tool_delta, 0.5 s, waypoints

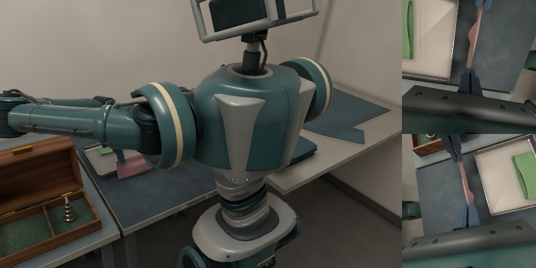R -135 612 930, -44 85 -29, -54 0 84, 2. L -245 617 853, 15 98 9, 54 0 -84, 2. Base. Camera 718, 2 51 86, 100 -5 0

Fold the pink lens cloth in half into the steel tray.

R503508505500499499499 L495492502501500499501 B500500500
